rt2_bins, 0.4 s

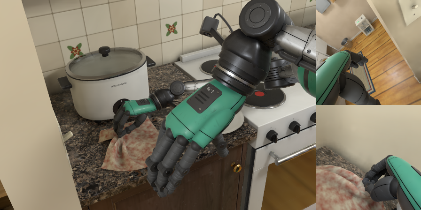R 452 -566 48, 59 -3 -80, 80 -3 59, 0, tips 15 50 120, 21 56 125, 4 55 124, -12 52 122, -28 54 109. L 489 -86 332, 0 0 -100, -100 0 0, 96, tips 15 12 123, 21 -106 124, 4 -106 125, -13 -107 122, -28 -104 102. Camera 669 220 669, -34 -77 -54, -90 44 -6

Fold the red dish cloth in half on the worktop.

0 97 128 136 128 127 128 255 128 128 128 128 128 128 128 128 128 128 128 128 128 128 128 128 128 128 128 128 128 0 128 128 128 128 128 128 128 128 128 128 128 128 128 128 128
